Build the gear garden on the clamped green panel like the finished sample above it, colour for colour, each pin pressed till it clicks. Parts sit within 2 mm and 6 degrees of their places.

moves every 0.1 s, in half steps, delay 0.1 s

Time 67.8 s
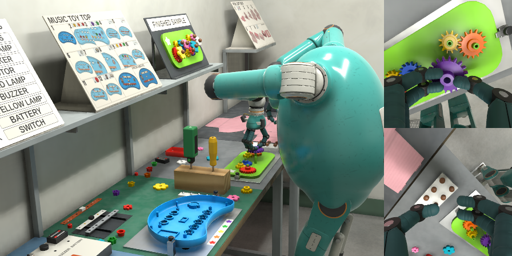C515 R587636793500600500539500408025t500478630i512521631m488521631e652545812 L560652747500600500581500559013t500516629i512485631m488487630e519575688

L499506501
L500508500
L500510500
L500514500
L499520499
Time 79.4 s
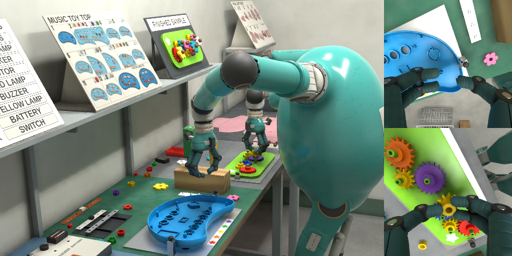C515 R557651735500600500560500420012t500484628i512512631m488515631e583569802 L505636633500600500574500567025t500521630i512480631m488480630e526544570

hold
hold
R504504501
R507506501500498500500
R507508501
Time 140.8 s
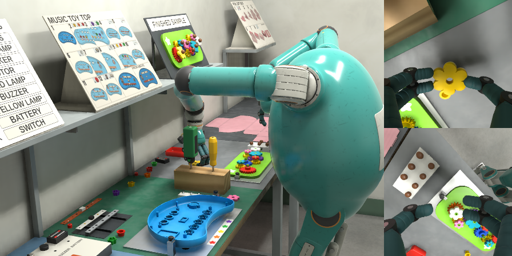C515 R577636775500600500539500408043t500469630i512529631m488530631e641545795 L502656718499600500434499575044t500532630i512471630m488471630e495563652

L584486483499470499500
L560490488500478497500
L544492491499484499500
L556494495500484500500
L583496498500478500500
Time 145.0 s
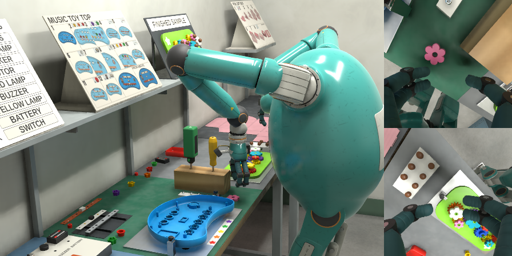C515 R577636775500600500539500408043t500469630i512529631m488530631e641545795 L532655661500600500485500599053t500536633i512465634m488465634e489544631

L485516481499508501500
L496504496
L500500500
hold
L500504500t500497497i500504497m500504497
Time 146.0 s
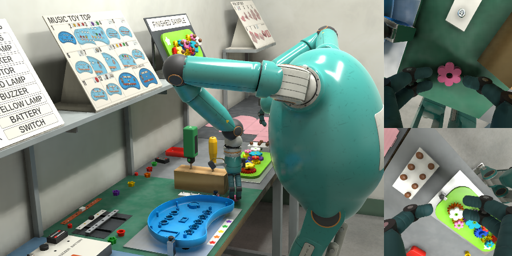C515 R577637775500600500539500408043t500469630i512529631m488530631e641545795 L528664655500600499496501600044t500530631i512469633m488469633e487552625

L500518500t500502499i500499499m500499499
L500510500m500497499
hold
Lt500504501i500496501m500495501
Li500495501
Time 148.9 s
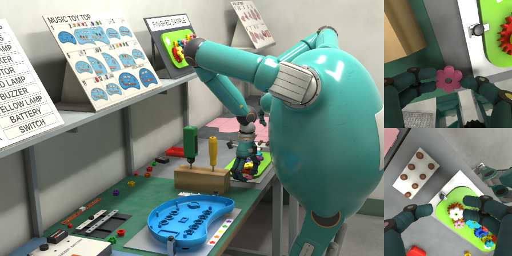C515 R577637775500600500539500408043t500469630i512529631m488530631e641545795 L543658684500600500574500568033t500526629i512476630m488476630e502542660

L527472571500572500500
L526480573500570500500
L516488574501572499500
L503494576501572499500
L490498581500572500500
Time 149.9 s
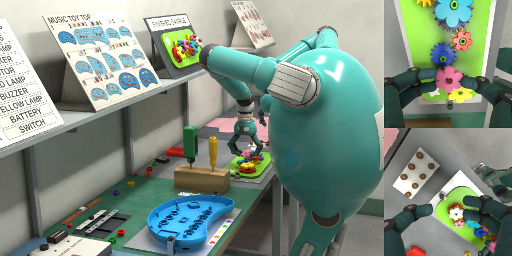C515 R577636775500600500539500408043t500469630i512529631m488530631e641545795 L547651728500600500586500449033t500526629i512476630m488476630e515548675

L502508524501512501500
L502502507
hold
hold
L500506500
L501512501
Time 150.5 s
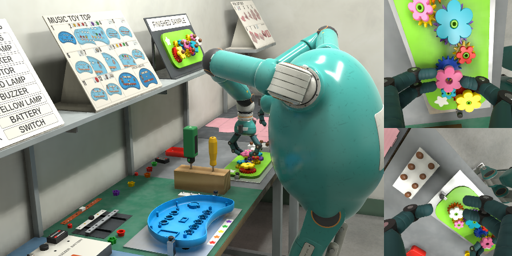C515 R577636775500600500539500408043t500469630i512529631m488530631e641545795 L548653733500600500581500442033t500526629i512476630m488476630e517553678

L501514501
L501510501
L500510500
L500512500
L500516500
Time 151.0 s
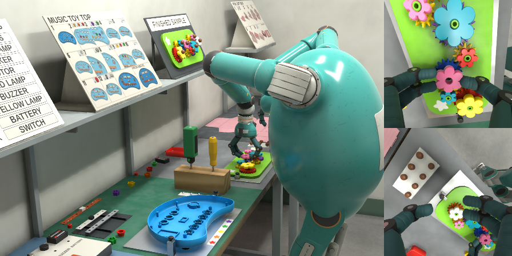C515 R577636775500600500539500408043t500469630i512529631m488530631e641545795 L548656733500600500581500442033t500526629i512476630m488476630e518555679

L500514500
L501508499
L501504499
hold
hold
R491508516500504500500t500506500i500491500m500492500 Lt500497499i500502499m500502499
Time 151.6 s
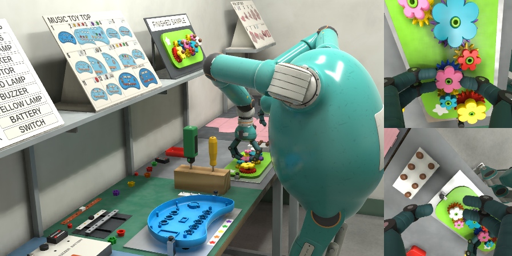C515 R577636775500600500539500408043t500469630i512529631m488530631e641545795 L548658733500600501581501442033t500526629i512476630m488476630e518557679

R479520535500512500500i500490500m500489500 L500500500t500500501i500501500m500501500
R466536558499526501500i500495500m500495500 Lt500502500i500499500m500499500
R454550580499536501500t500503500i500496500m500495500 L501498499t500503500i500497500m500497500
R448554588500542500500 L501488499t500504500i500496500m500496500
R447550584503540500500t500503500e442530512 L500474497t500503500i500496500m500496500e500476497
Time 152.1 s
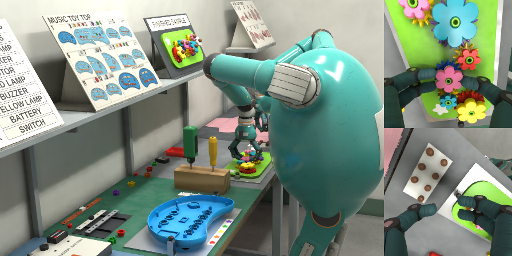C515 R570644787500600499523499403030t500475630i512522631m488522631e635549798 L548658733500600501581501442037t500528629i512474630m488474630e518556679

R461542562503528500500t500504500e452524508 L493456478500498500500m500497500e488454483
R477534536501516501500t500500499i500499499 L490442452499494499500e475438466
R492520517t500501498i500497499m500498499 L486430430499490499500i500499500
Rt500502500i500499500m500499500 L483420416500488500500
Rt500502499i500499499m500499499 L476418405500484500500
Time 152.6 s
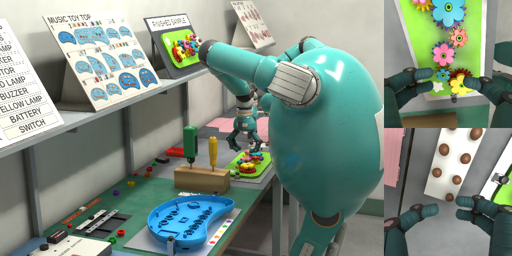C515 R561654802500600500500500400024t500477629i512519630m488519630e624555800 L546645723500600500584500445044t500531629i512471630m488470631e513543672

Rt500502500i500501500m500501500 L472420401499480499500
Rt500501500 L465422399499478499500e471422399
L456424397497478500500e474428386
L450432392497474500500e477442372
L446446388497472500500e480458362
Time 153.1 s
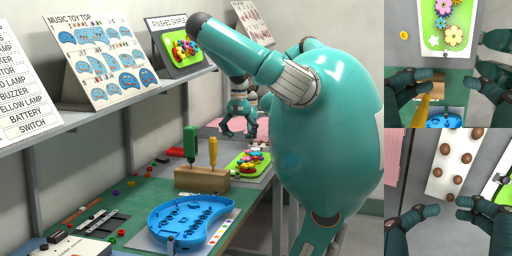C515 R562654802500600500500500400022t500480629i512519630m488519630e624556800 L537623697500600501592501461044t500531629i512470630m488470631e504520645

L437468385497470500500e483478359
L429490385499470499500e489496356
L426512385499470499500
L430526381497472500500
L437538379497472500500e510538368
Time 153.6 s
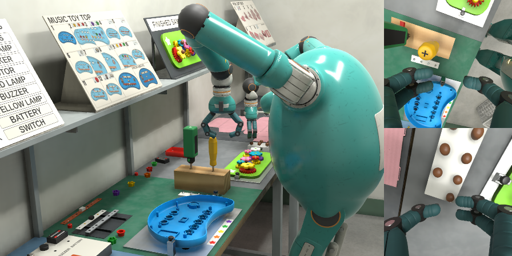C515 R561654802500600500500500400022t500480629i512519630m488519630e624555800 L519616666500600501599500488044t500531629i512470630m488470631e500516606

L443542385499474501500e520550369
R500500500 L446548385499476501500e529572366
L449550382497478500500e544572369
L456550386497482500500e556564386
L462542400499486501500e557546411
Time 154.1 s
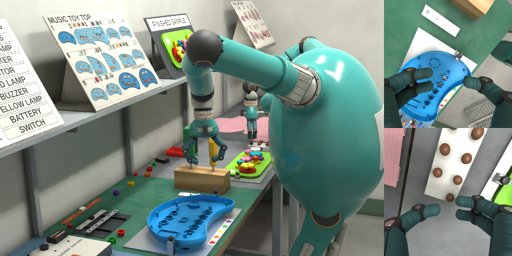C515 R562655802500600500500500400022t500480629i512519630m488519630e624556800 L504628633501600501599499512044t500531629i512470630m488470631e506532568

L469536422499490501500
L475524450499494501500
L486510476499496501500
hold
L500500500
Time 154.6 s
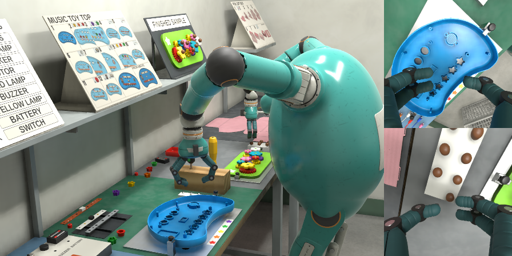C515 R561654802500600500500500400022t500480629i512519630m488519630e624556800 L496636615500600500598500521044t500531629i512470630m488470631e517540554

hold
R500504500
R501514496500506500500
R504526493500510500500
R504530496500508500500
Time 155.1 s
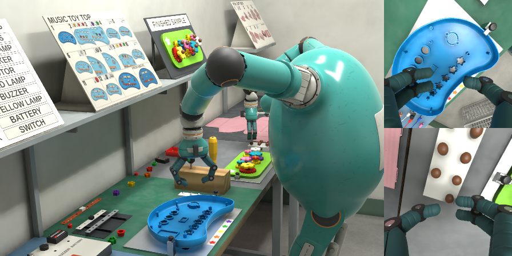C515 R562656801500600500497500400022t500480629i512519630m488519630e624556800 L496636615500600500598500521044t500531629i512470630m488470631e516540554

R504528498
R501522499
R501516499
hold
hold
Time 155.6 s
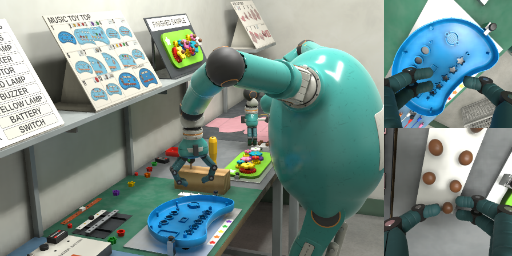C515 R562662801500600500495500400022t500480629i512519630m488519630e622559800 L496636615500600500598500521044t500531629i512470630m488470631e516540554

R500500500
hold
Rt500504500i500496500m500496500
Rt500505500
Ri500495500m500496500
Rt500503500i500495500m500496500
Rt500503500i500496500m500496500
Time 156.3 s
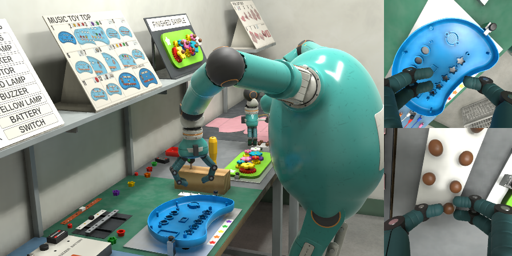C515 R562662801500600500495500400013t500485629i512515630m488515630e622559800 L496636615500600500598500521044t500531629i512470630m488470631e516540554

Ri500495500m500496500
Rt500498500i500495500m500496500
Ri500495500m500501500
Rt500501499i500500499m500500499
Rt500505498i500501499m500499499
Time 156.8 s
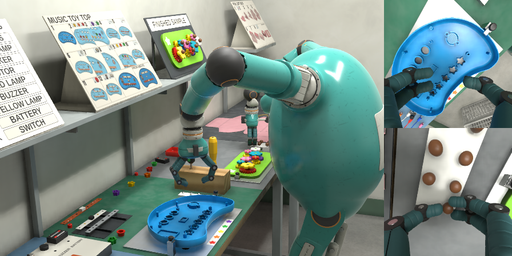C515 R562662801500600500495500400009t500484630i512508631m488512630e622559800 L496636615500600500598500521044t500531629i512470630m488470631e516540554

hold
Rt500502499m500499500
Rt500502500i500499500m500498500
Ri500498499
Rt500502499m500497499
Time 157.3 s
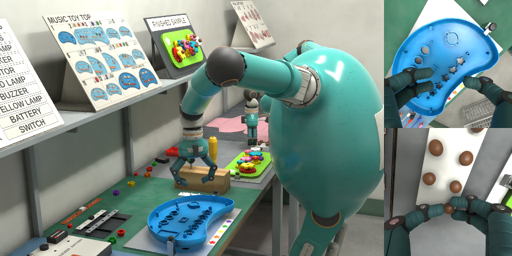C515 R562662801500600500495500400007t500486629i512511630m488512630e622559800 L496636615500600500598500521044t500531629i512470630m488470631e516540554

R500498500t500503499i500497499
R500490500
R500478497
R498470490t500503498m500497498
R493468475
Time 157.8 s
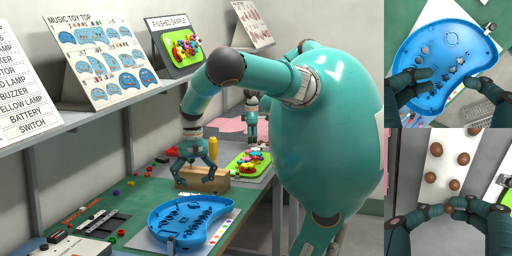C515 R562659800500600500495500400007t500487629i512510630m488511630e623558800 L496636615500600500598500521044t500531629i512470630m488470631e516540554

R488470442
R482474407t500503499i500497499m500497499
R477478386e465496500
R473478379e449500499
R471480375t500504498m500496499e435508497
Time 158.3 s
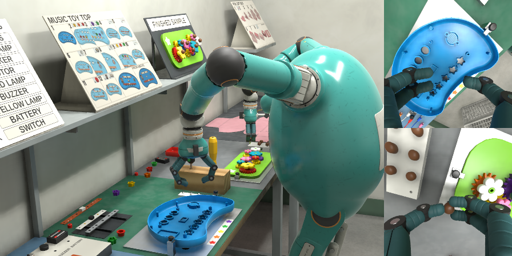C515 R558652778500600501495501400006t500487629i512510630m488511630e620556800 L496636615500600500598500521044t500531629i512470630m488470631e516540554

R469482371
R478490371
R489496370i500497499m500496498
R492500367
R488502366e386534455
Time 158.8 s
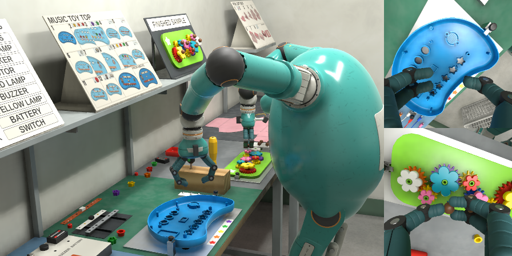C515 R552649743500600501495501400006t500487629i512509630m488510630e599561797 L496636615500600500598500521044t500531629i512470630m488470631e516540554

R485498372
R486496386
R491502418
R494508454 L500500500
R498506479
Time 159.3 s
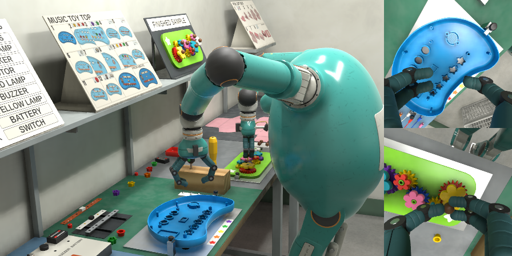C515 R548649714500600501495501400006t500487629i512509630m488510630e571570783 L496636615500600500598500521044t500531629i512470630m488470631e516539554

hold
hold
R499504501
R497508500
R497508500
R499508501
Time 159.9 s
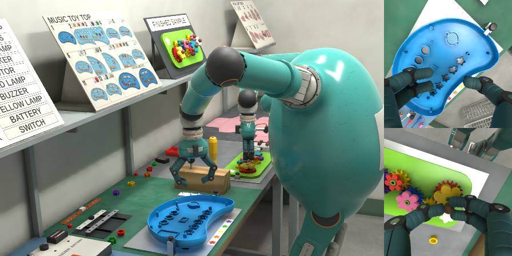C515 R548650713500600500495500400006t500487629i512509630m488510630e569571781 L496636615500600500598500521044t500531629i512470630m488470631e516539554

R500508500
R500508500
R500508500
R500508500
R500506500
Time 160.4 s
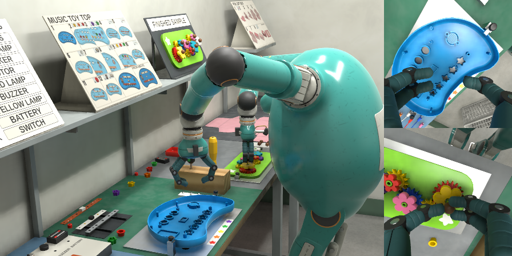C515 R548652713500600500495500400006t500487629i512509630m488510630e569573781 L496636615500600500598500521044t500531629i512470630m488470631e516540554

hold
hold
R499500501t500503499i500498499m500497498
R497500500t500501500i500499500m500499500
R497498500t500499500i500501500m500501500
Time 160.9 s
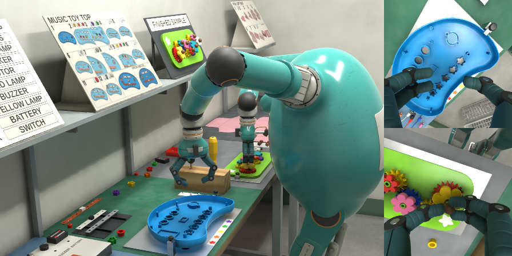C515 R548653713500600500495500400006t500487629i512509630m488510630e569573781 L496636615500600500598500521044t500531629i512470630m488470631e516540554

Rt500498500i500502500m500502500
R500498500t500497500i500504500m500503500
R500496500t500496500i500505500m500504500
R500486500t500494499i500509500m500507500
R502478504t500496499i500507500
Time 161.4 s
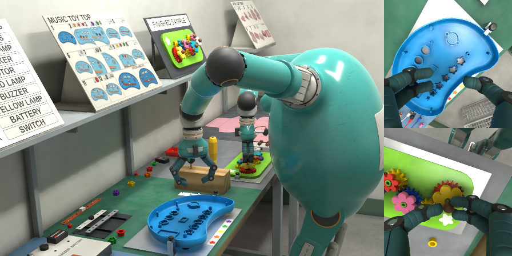C515 R547652713500600500495500400013t500483630i512513630m488513631e569573781 L496636615500600500598500521044t500531629i512470630m488470631e516540554

R504476522500506500500t500498500i500504500
R509478546500514500500
R516490580500526500500
R523504611500538500500
R532510628500548500500e623472559
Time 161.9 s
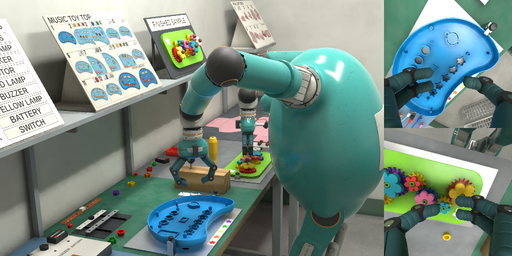C515 R549647723500600500484500401022t500479630i512519630m488519631e579568788 L496636615500600500598500521044t500531629i512470630m488470631e516539554

R538512627500554500500e625468547
R537514624500560500500e620472532
R536514623500564500500
R537512624500566500500
R539512629501564499500
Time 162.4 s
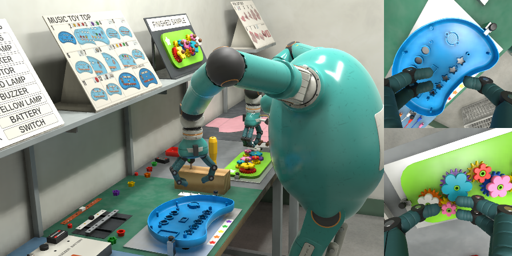C515 R559650757500600500436500423022t500479630i512519630m488519631e612560800 L496636615500600500598500521044t500531629i512470630m488470631e517540554

R542508629501560499500
R543504630500558500500
R539504626500550500500
R529504614500540500500
R520508587501528499500
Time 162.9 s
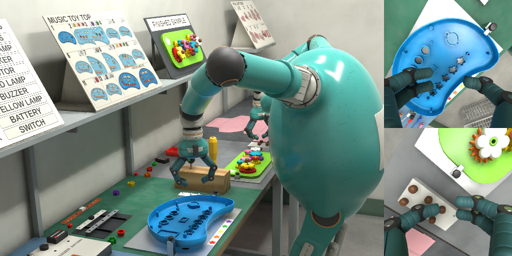C515 R571653793500600499405500469022t500479630i512519630m488519631e633554799 L496636615500600500598500521044t500531629i512470630m488470631e516540554

R514512556501516499500
R505508524
R503502506
R500500500501500501500
R500500500
